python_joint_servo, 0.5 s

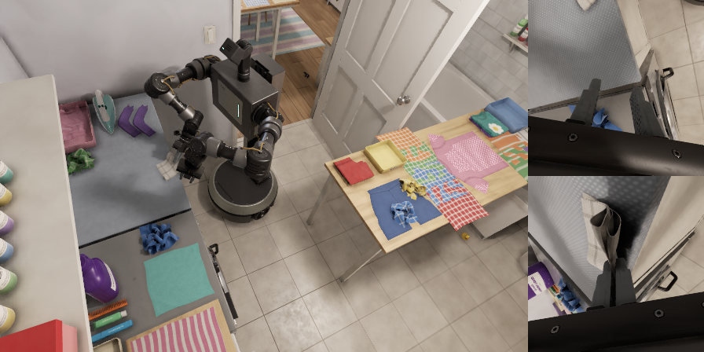R joints 106 -9 -125 124 -70 -47 119, 493 -9 876, 68 19 -71, -68 -19 -71, 3. L joints 115 40 -101 108 -72 14 21, 547 222 1032, 20 -24 -95, -61 73 -31, 38. Torso joints 678. Base. Camera 848 983 2238, -42 -38 -83, -77 64 9
right.servo_j([1.848, -0.150, -2.186, 2.158, -1.223, -0.825, 2.082])
right.gripper.move(0.003)
left.servo_j([2.013, 0.703, -1.761, 1.886, -1.253, 0.246, 0.370])
left.gripper.move(0.038)
torso.move(0.678)
base.move(0.000, 0.000, 0.000)

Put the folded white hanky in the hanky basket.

right.servo_j([1.952, 0.107, -2.004, 2.071, -1.043, -0.421, 1.869])
left.servo_j([2.012, 0.704, -1.761, 1.887, -1.253, 0.245, 0.370])
